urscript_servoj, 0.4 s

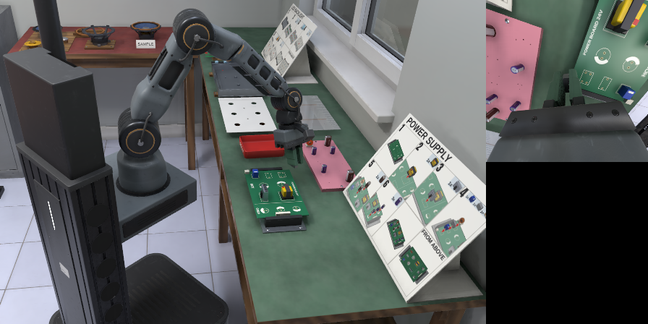R joints 33 23 110 -28 42 88, 405 -297 79, -6 -34 -94, -98 20 -1, 11. Torso joints 402. Base. Camera -571 -924 790, 64 55 -53, 67 -74 5
servoj([0.5804, 0.4019, 1.9228, -0.4889, 0.7363, 1.5427])
rq_move(226)
set_torso([0.402])
set_base([0.000, 0.000, 0.0000])

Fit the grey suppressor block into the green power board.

servoj([0.5736, 0.3048, 2.0880, -0.4751, 0.8340, 1.9696])
rq_move(255)
set_base([0.000, 0.000, -0.0001])
